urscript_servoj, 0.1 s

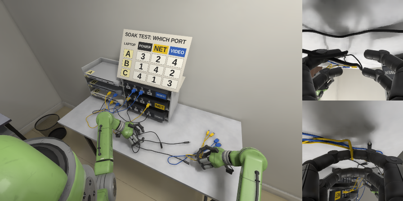R joints 2 -13 49 72 79 -117 -120, 513 -56 856, 16 62 -76, -97 25 0, 0, tips 18 -8 131, 18 7 131, -18 5 131, -18 -5 131. L joints 36 -10 46 66 94 -130 -129, 498 276 845, 34 -63 -70, 88 47 0, 35, tips 19 26 131, 18 -25 131, -18 -25 131, -18 26 131. Torso joints 686. Base. Head 25 41. Camera 109 36 1540, 68 32 -66, 42 -91 0
servoj([0.0400, -0.2346, 0.8555, 1.2511, 1.3728, -2.0477, -2.0979]) # right
rq_move(255) # right
set_thumb([0.018, -0.008, 0.131]) # right
set_index([0.018, 0.007, 0.131]) # right
set_middle([-0.018, 0.005, 0.131]) # right
set_ring([-0.018, -0.005, 0.131]) # right
servoj([0.6210, -0.1708, 0.7996, 1.1563, 1.6434, -2.2687, -2.2570]) # left
rq_move(184) # left
set_thumb([0.019, 0.026, 0.131]) # left
set_index([0.018, -0.025, 0.131]) # left
set_middle([-0.018, -0.025, 0.131]) # left
set_ring([-0.018, 0.026, 0.131]) # left
set_torso([0.686])
set_base([0.000, 0.000, 0.0000])
set_head([0.4344, 0.7214])

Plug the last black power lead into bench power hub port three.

set_thumb([0.018, 0.006, 0.122]) # right
set_index([0.018, -0.014, 0.117]) # right
set_middle([-0.018, -0.015, 0.117]) # right
set_ring([-0.018, 0.014, 0.117]) # right
servoj([0.5965, -0.1956, 0.8964, 1.1680, 1.6918, -2.3458, -2.1330]) # left
set_thumb([0.019, 0.025, 0.131]) # left
set_index([0.018, -0.026, 0.131]) # left
set_ring([-0.018, 0.025, 0.131]) # left
set_base([0.000, 0.000, -0.0001])
set_head([0.4325, 0.7215])
